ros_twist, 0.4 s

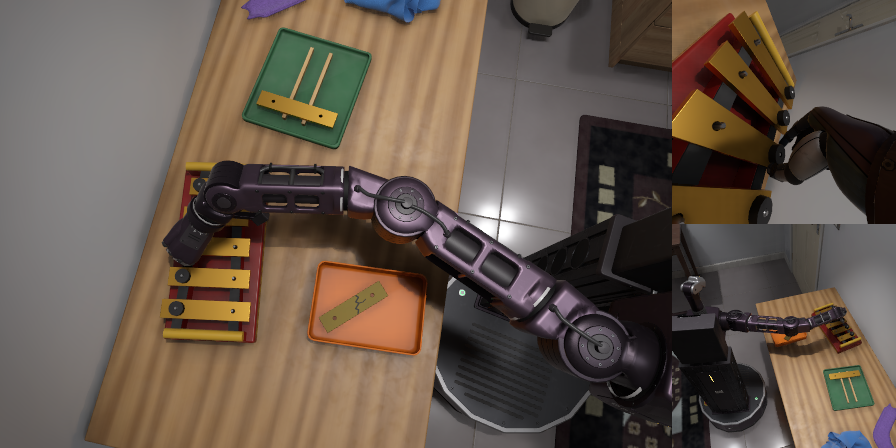R 145 -799 85, -3 -49 -87, 100 -5 0, 15, tips 12 19 104, 13 57 105, 5 37 62, -9 34 55, -18 33 50. Base. Camera 195 -477 892, -23 -10 -97, -38 93 -1

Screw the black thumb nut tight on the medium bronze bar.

twist: {linear: {x: 0.000, y: -0.003, z: 0.001}, angular: {x: 0.33, y: -0.13, z: -1.38}}
gripper: {position: 0.000}
thumb: {thumb_x: -0.001, thumb_y: 0.020, thumb_z: -0.002}
index: {index_x: 0.001, index_y: -0.014, index_z: -0.004}
middle: {middle_x: 0.000, middle_y: 0.002, middle_z: -0.003}
ring: {ring_x: 0.000, ring_y: 0.000, ring_z: 0.000}
little: {little_x: 0.001, little_y: 0.000, little_z: -0.003}
cmd_vel: {linear: {x: 0.000, y: 0.000}, angular: {z: 0.000}}
